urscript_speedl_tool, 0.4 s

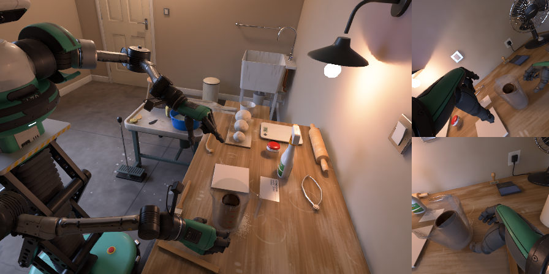R 63 610 430, 40 66 63, 84 0 -54, 61, tips 15 9 125, 21 85 126, 4 85 125, -12 86 122, -28 88 110. L 27 417 609, 38 91 -19, -81 42 40, 68, tips 15 10 124, 15 -102 125, 6 -43 74, -10 -40 66, -22 -39 60. Camera 684, 3 55 83, 100 -6 0

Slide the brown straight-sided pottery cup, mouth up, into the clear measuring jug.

speedl(in_tool([-0.006, 0.002, 0.060, 0.00, 0.00, 0.00]), a=5) # right
rq_move(91) # right
set_thumb([0.000, 0.000, 0.000]) # right
set_index([0.000, 0.000, 0.000]) # right
set_middle([0.000, 0.000, 0.000]) # right
set_ring([0.000, 0.000, 0.000]) # right
set_little([0.000, 0.000, 0.000]) # right
speedl(in_tool([0.000, 0.000, 0.000, 0.00, 0.00, 0.00]), a=5) # left
rq_move(74) # left
set_thumb([0.000, 0.000, 0.000]) # left
set_index([0.000, 0.000, 0.000]) # left
set_middle([0.000, 0.000, 0.000]) # left
set_ring([0.000, 0.000, 0.000]) # left
set_little([0.000, 0.000, 0.000]) # left
